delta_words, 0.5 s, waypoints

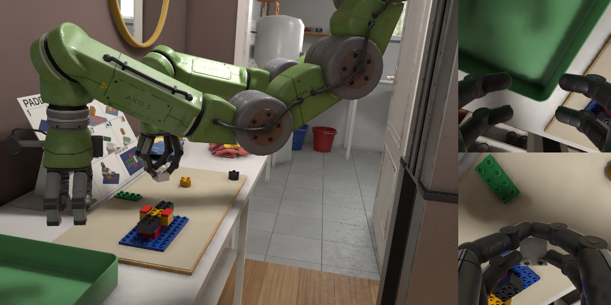R -155 333 1027, 0 100 0, 80 0 60, 0, tips 19 -8 143, 18 2 141, -18 19 146, -18 -22 146. L -231 297 634, 0 100 0, -21 0 98, 42, tips 19 29 131, 18 -29 131, -18 -29 131, -18 29 131. Base. Camera 433, 2 26 96, 100 -6 0

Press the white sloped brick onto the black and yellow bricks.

R right 20 up 2 near 97 cw 35t500515492i500481489m500463480r500537482 L right 0 open 1t500499500i500500500m500499500r500500500 B500500500
